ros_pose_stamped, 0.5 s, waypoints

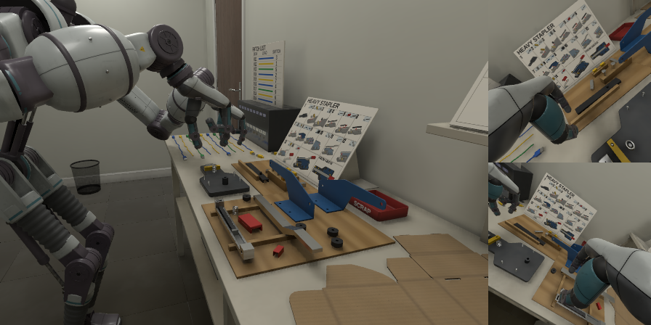R 559 -361 203, 0 0 -100, 98 22 0, 28, tips 22 25 153, 22 92 155, 9 54 93. L 655 11 114, 0 0 -100, -100 -3 0, 18, tips 21 -31 153, 23 -85 155, 8 -55 93. Camera 534 -1143 385, 14 95 -30, 99 -14 0
right_pose: {position: {x: 0.5592, y: -0.3608, z: 0.2029}, orientation: {x: -0.624, y: -0.781, z: -0.001, w: 0.000}}
right_gripper: {position: 0.0277}
right_thumb: {thumb_x: 0.0218, thumb_y: 0.0249, thumb_z: 0.1533}
right_index: {index_x: 0.0221, index_y: 0.0917, index_z: 0.1550}
right_middle: {middle_x: 0.0086, middle_y: 0.0543, middle_z: 0.0929}
left_pose: {position: {x: 0.6548, y: 0.0109, z: 0.1135}, orientation: {x: -0.717, y: 0.697, z: 0.002, w: 0.000}}
left_gripper: {position: 0.0184}
left_thumb: {thumb_x: 0.0214, thumb_y: -0.0310, thumb_z: 0.1532}
left_index: {index_x: 0.0225, index_y: -0.0851, index_z: 0.1546}
left_middle: {middle_x: 0.0084, middle_y: -0.0545, middle_z: 0.0927}

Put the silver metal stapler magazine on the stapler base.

right_pose: {position: {x: 0.5592, y: -0.3607, z: 0.2027}, orientation: {x: -0.624, y: -0.781, z: 0.000, w: 0.000}}
right_gripper: {position: 0.0274}
right_thumb: {thumb_x: 0.0220, thumb_y: 0.0252, thumb_z: 0.1532}
right_index: {index_x: 0.0221, index_y: 0.0916, index_z: 0.1550}
right_middle: {middle_x: 0.0086, middle_y: 0.0544, middle_z: 0.0931}
left_pose: {position: {x: 0.6974, y: 0.0578, z: 0.1348}, orientation: {x: -0.708, y: 0.706, z: 0.002, w: 0.000}}
left_gripper: {position: 0.0188}
left_thumb: {thumb_x: 0.0218, thumb_y: -0.0309, thumb_z: 0.1533}
left_index: {index_x: 0.0230, index_y: -0.0842, index_z: 0.1546}
left_middle: {middle_x: 0.0084, middle_y: -0.0545, middle_z: 0.0922}
